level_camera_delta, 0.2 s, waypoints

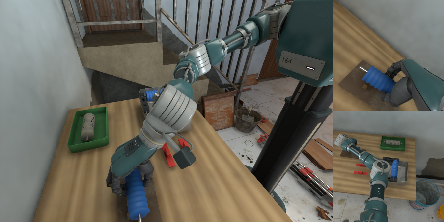R -82 366 205, 0 100 -1, -95 0 -33, 38, tips 15 21 124, 24 74 126, 7 74 125, -10 41 57, -22 42 52. Camera 432, -1 57 82, 100 1 0

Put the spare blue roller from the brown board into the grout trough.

R503480514500483500485t501522495i499489498m500489497r499501499l500500499
